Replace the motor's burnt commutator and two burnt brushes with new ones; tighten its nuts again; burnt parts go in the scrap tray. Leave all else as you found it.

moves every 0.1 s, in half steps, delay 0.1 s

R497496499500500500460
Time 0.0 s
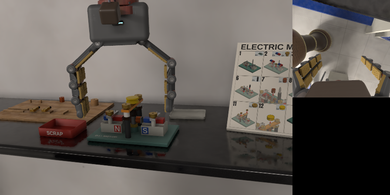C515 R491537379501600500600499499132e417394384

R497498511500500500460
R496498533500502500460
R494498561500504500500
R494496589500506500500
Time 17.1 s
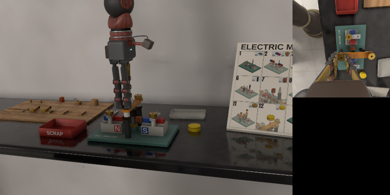C515 R482558476501600500519499598023e424412432

R498496497500394500500
R499496498502432499500
R499496498502474499500
hold
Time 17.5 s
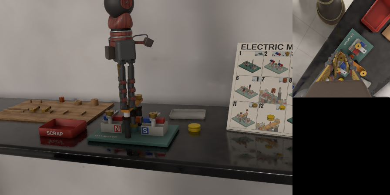C515 R482558476500600501459500591023e424412432

hold
R499496498500508500514
R499496498500522500510
R499496498502556499500
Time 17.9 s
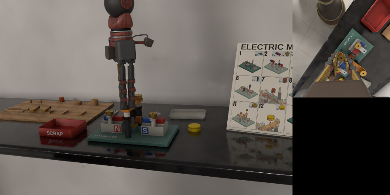C515 R482558476500600500462500593023e424412433

R499496498502590499500
R499496498500608500500
R496498498500612500500
R496498498500612500500
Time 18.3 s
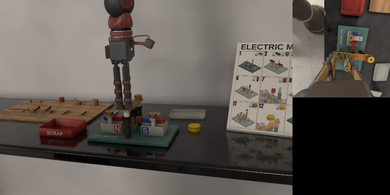C515 R482558476500600501526499596033e424412432

R496496498500612500500
R498496497500614500500
R499496498500614500500
R497496499500612500500
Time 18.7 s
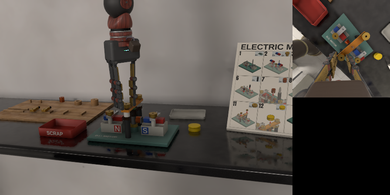C515 R482558476501600501589499546033e424412432

R497496499500612500500
R496496498500614500500
R498496497503614501500
R498496497503612501500
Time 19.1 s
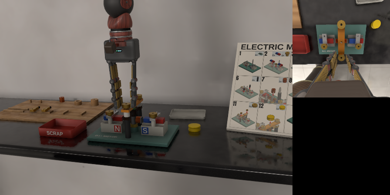C515 R482558476501600500594499465033e424412433

R498496497500612500500
R498496497500614500500
R497496499500614500500
R497498499501612502500
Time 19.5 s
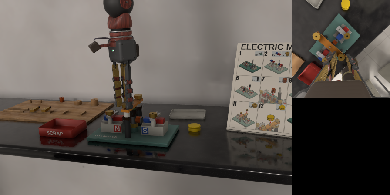C515 R482558476501600501538500407033e424412432

R497496499500612500500
R498496497500614500500
R498496497500614500500
R498496497502612499500
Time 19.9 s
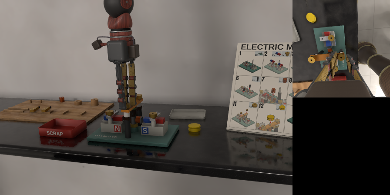C515 R482558476501600500457501410033e424412433

R497496499502612499500
R496496498500614500500
R496496498501614502500
R499496498502612499500
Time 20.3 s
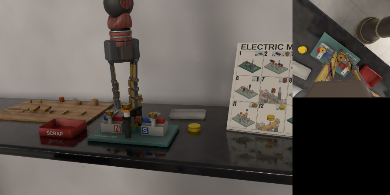C515 R482558476501600500404501471033e424412433

R499496498500612500500
R496498498500614500500
R497498499500606500500
R497496499500566500500
